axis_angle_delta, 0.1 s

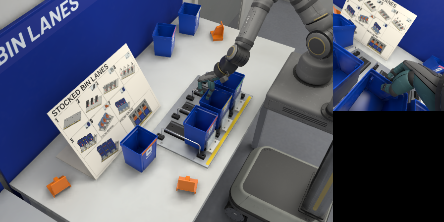R 379 266 122, -12 27 -95, 99 -2 -13, 1, tips 12 30 104, 18 43 105, 1 44 104. Base. Camera -32 1212 1159, 35 -57 -74, -86 -52 -1

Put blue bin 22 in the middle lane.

position: 0.0 0.0 0.0; gripper: 0.7; thumb: 0.0 -0.6 0.0; index: 0.0 0.7 0.0; middle: -0.1 0.7 0.0
